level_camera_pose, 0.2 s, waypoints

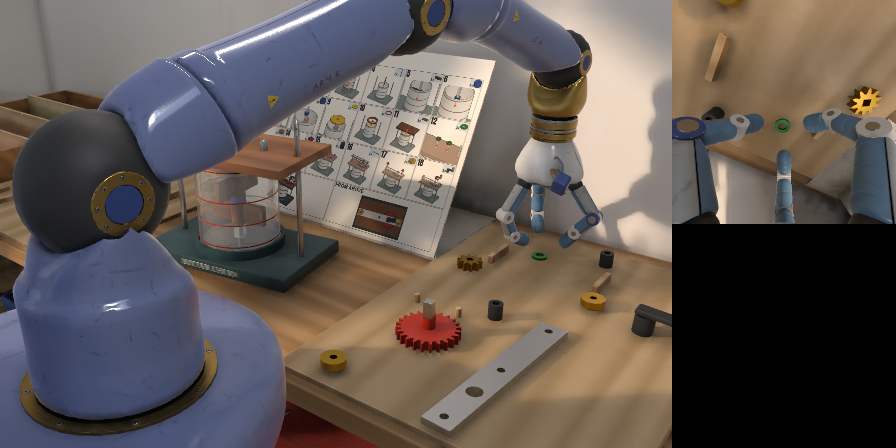R 282 434 950, -1 100 -1, -81 0 59, 48, tips 0 -32 135, 27 16 134, -28 16 135. Base. Camera 475, -1 39 92, 100 1 0
R571608488499600499419500559048t500500500i500500500m500500500 B500500500

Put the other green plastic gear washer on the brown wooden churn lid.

R571609490500600500418500557037t500505498i496498498m506497498
